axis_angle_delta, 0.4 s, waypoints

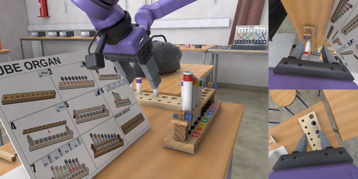R 682 -260 167, 27 -5 -96, -18 -98 0, 43. L 380 180 216, -7 -57 -82, 99 -11 0, 62. Base. Camera 117 603 330, 54 -80 -27, -83 -55 -2

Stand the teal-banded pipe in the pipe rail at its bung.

right position: 4.3 -1.8 -2.2; rotation: -0.04 -0.28 0.96 8.3; gripper: 4.4
left position: 0.0 0.0 0.0; rotation: -0.45 0.82 -0.35 0.1
base: 0.0 0.0 0.0
